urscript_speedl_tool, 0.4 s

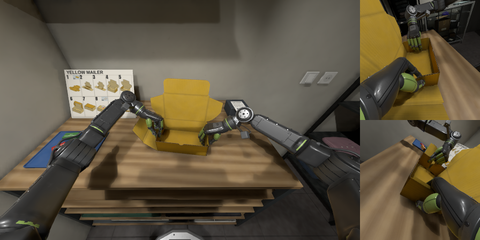R 133 481 386, -20 98 -6, -97 -19 15, 5, tips 13 40 123, 20 59 123, 4 60 123, -12 60 121, -26 68 109. L -110 443 411, 17 89 -43, -98 11 -15, 0, tips 16 -40 124, 17 -52 125, 7 -45 63, -10 -43 56, -22 -42 51. Base. Head 0 40. Camera 503, 0 64 77, 100 0 0

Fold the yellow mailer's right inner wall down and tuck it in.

speedl(in_tool([0.005, -0.003, 0.007, 0.03, 0.10, 0.04]), a=5) # right
rq_move(255) # right
set_thumb([0.006, -0.005, 0.002]) # right
set_index([0.001, 0.010, 0.004]) # right
set_middle([0.001, 0.006, 0.001]) # right
set_ring([-0.001, 0.001, 0.003]) # right
set_little([0.000, 0.000, 0.000]) # right
speedl(in_tool([0.000, -0.003, 0.002, 0.00, 0.00, 0.00]), a=5) # left
rq_move(255) # left
set_thumb([0.000, 0.000, 0.000]) # left
set_index([0.000, 0.000, 0.000]) # left
set_middle([0.000, 0.000, 0.000]) # left
set_ring([0.000, 0.000, 0.000]) # left
set_little([0.000, 0.000, 0.000]) # left
set_base([0.000, 0.000, 0.000])
set_head([0.00, 0.00])
